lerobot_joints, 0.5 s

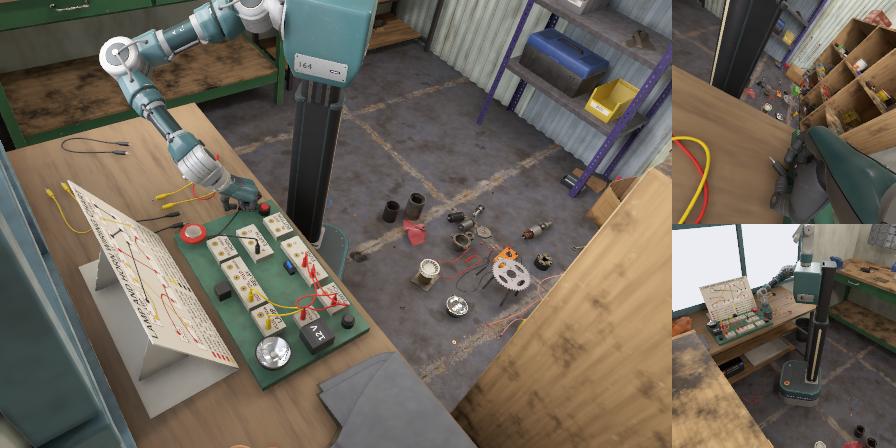R joints 48 56 -82 110 97 -63 -82, 326 -117 789, 0 0 -100, -56 83 0, 11, tips 17 29 107, 17 66 108, 6 43 74, -10 40 66, -21 39 60. Torso joints 722. Base. Camera 1211 182 1791, -67 -3 -74, -19 97 14
{"j1.pos": 48.4, "j2.pos": 56.2, "j3.pos": -81.9, "j4.pos": 109.9, "j5.pos": 97.0, "j6.pos": -63.2, "j7.pos": -82.0, "grip.pos": 11, "thumb_x.pos": 17.3, "thumb_y.pos": 28.8, "thumb_z.pos": 106.6, "index_x.pos": 17.4, "index_y.pos": 65.6, "index_z.pos": 107.6, "middle_x.pos": 6.4, "middle_y.pos": 43.4, "middle_z.pos": 74.4, "ring_x.pos": -10.2, "ring_y.pos": 40.1, "ring_z.pos": 66.0, "little_x.pos": -21.5, "little_y.pos": 38.7, "little_z.pos": 59.8, "t1.pos": 722.0, "forward.pos": 0.0, "left.pos": 0.0, "turn_left.pos": 0.0}

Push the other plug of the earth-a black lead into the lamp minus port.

{"j1.pos": 47.8, "j2.pos": 55.8, "j3.pos": -82.1, "j4.pos": 109.2, "j5.pos": 96.7, "j6.pos": -62.8, "j7.pos": -82.5, "grip.pos": 11, "thumb_x.pos": 17.1, "thumb_y.pos": 29.1, "thumb_z.pos": 106.6, "index_x.pos": 17.6, "index_y.pos": 65.0, "index_z.pos": 107.8, "middle_x.pos": 6.4, "middle_y.pos": 43.5, "middle_z.pos": 73.9, "ring_x.pos": -10.3, "ring_y.pos": 40.2, "ring_z.pos": 65.5, "little_x.pos": -21.3, "little_y.pos": 38.6, "little_z.pos": 59.8, "t1.pos": 722.0, "forward.pos": 0.0, "left.pos": 0.0, "turn_left.pos": 0.0}
